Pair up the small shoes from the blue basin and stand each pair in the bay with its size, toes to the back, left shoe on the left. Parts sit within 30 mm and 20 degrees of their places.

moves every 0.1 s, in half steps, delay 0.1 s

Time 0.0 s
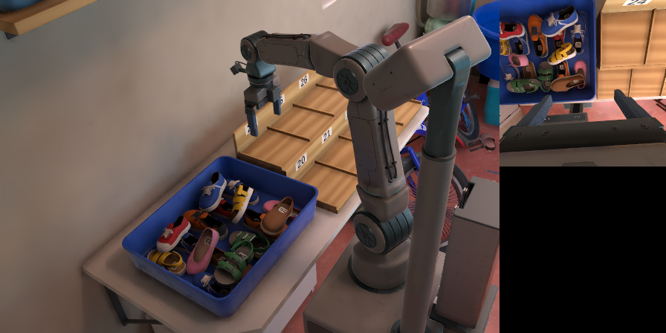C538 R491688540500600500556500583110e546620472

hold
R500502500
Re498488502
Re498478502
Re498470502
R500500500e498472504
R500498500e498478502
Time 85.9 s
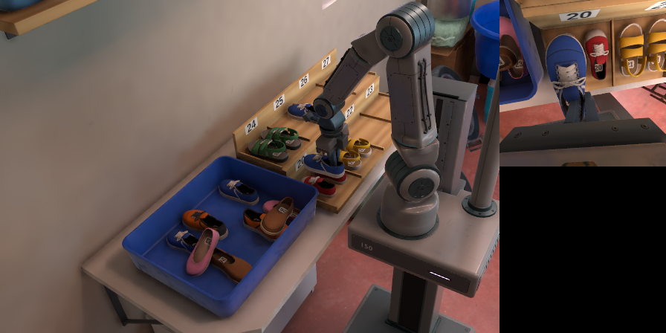C538 R542737551507599508562489578007e571611500

R577500611504500498500
R576500613
R574500613
R571500611
R571500611
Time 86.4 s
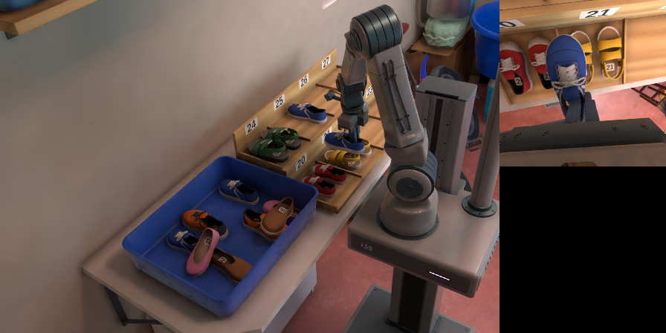C538 R562737579509599510562487577007e558616512

R573502609
R571506606
R564516596
R557526585
R545536570
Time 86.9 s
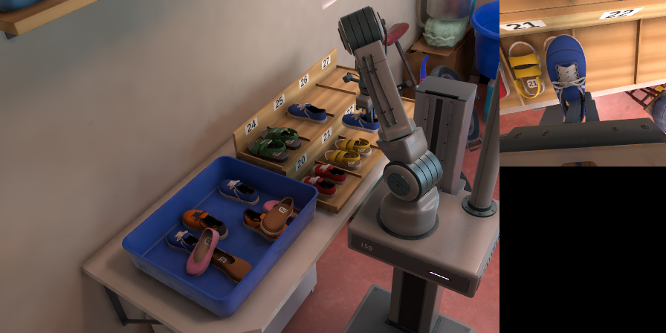C538 R580738606509599510562487577007e556625535

R533544553
R519552534
R510558519
R499558510
R493554509
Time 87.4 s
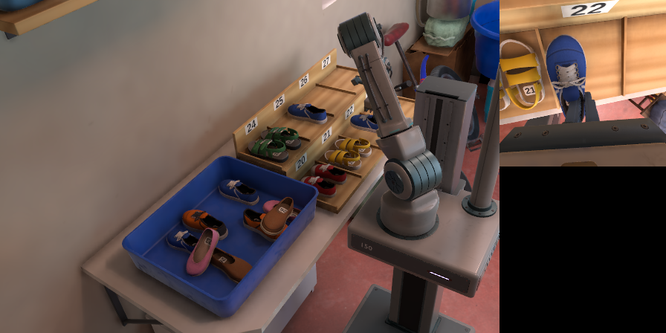C538 R588751619509599510562487577007e558635552

R489542509
R491528507
R494514503
hold
hold
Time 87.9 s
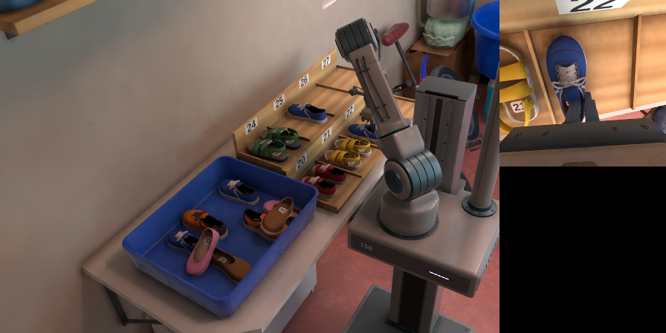C538 R587761621509599510562486577007e557641558

hold
R500500500500500500515
hold
hold
hold
R498490498
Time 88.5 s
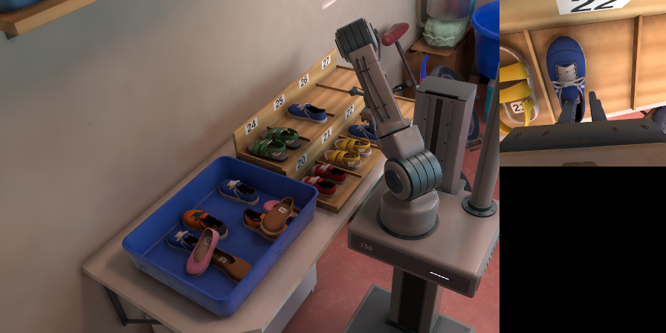C538 R586761621509599510562486577022e557641558

R498472496
R496450496
R495430494
R495422494
R493424493
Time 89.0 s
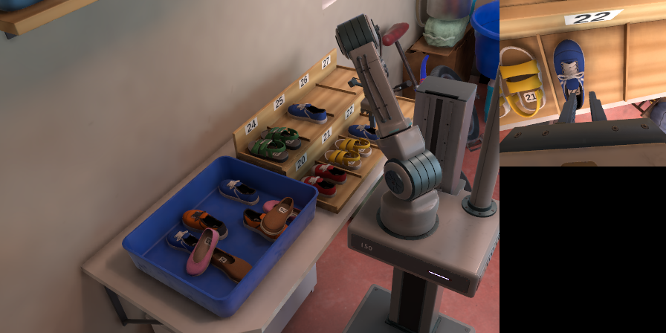C538 R586749620509599511562486577022e556636552

R483432492500500500503
R470440485
R457448476
R443456468
R428464461
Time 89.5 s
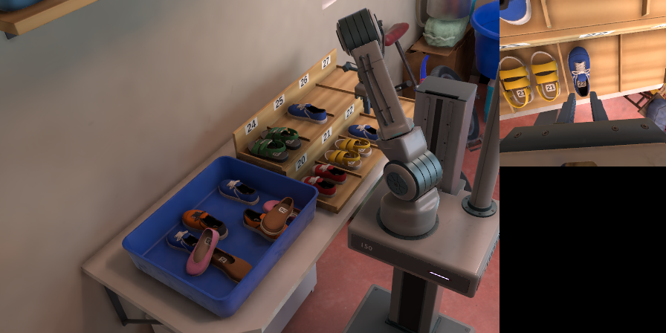C538 R578733616509599511562486577025e555627540

R417472456
R409480453e472484442
R405488449
R400494448500500500500
R400496448502500498500
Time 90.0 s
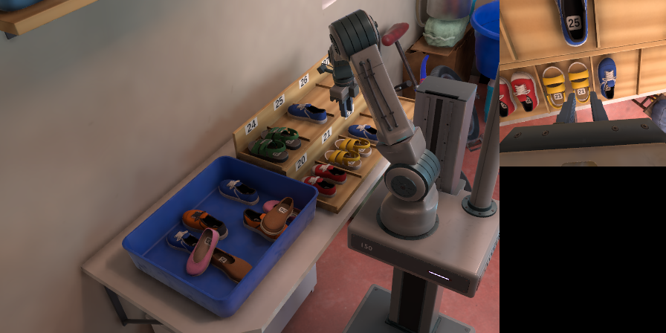C538 R555727603509599511562486577025e549622524

R400496448
R400498446
R402500445502500500500
R402500445
R400500446
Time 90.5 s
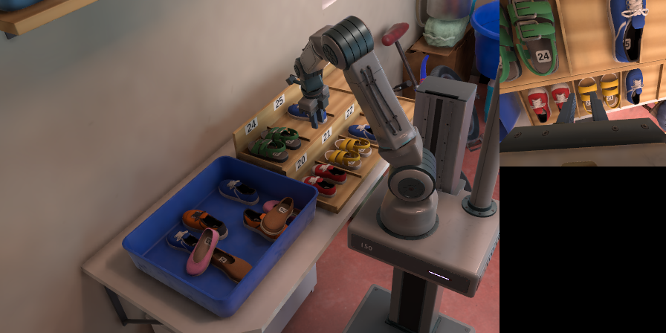C538 R529726589510599513562483577025e544621512

R400500448502498500500
R402500445
R402500445502500500500
R402502447
R402504447502500500500
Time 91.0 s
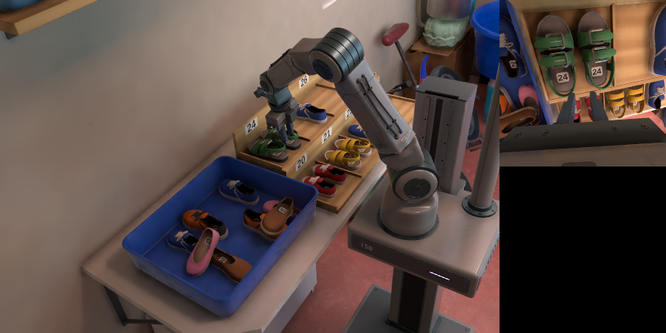C538 R503726575511598515562482577025e536623502

R407512449
R408522449502498500500
R415532456
R426538461
R441546468500500500500
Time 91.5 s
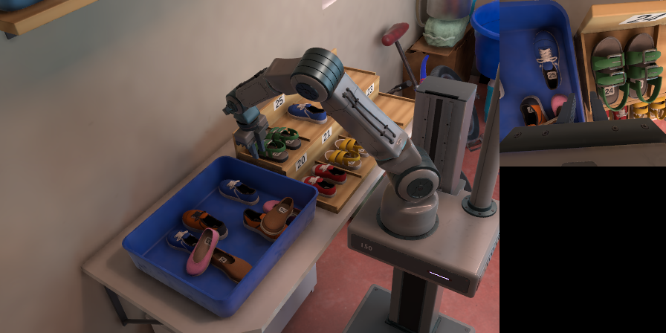C538 R479732562512598516561480577025e524630495

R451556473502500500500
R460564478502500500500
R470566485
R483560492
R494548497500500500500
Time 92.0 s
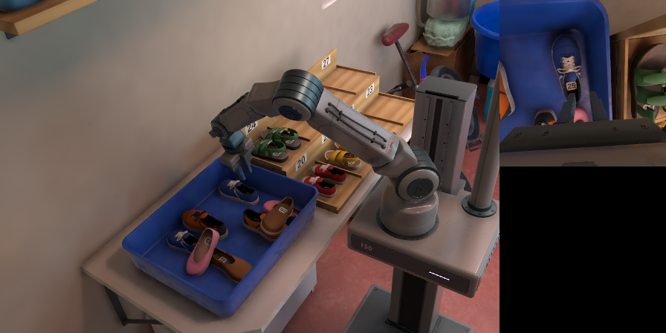C538 R468747556512598517561479576025e513640493

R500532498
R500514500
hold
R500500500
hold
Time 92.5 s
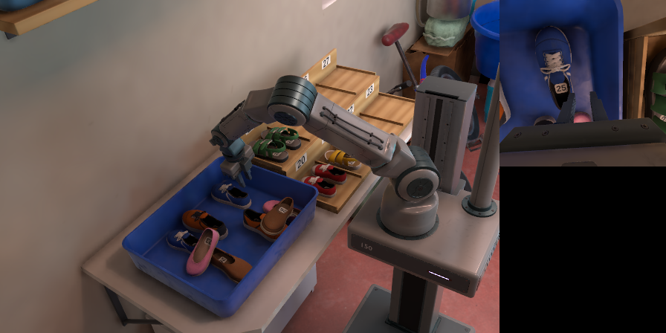C538 R468753556512598517561479577025e509644494

R493500495
R479498488
R468496485500498500500e487516487
R464496485
R475498488
R487498493498500500500
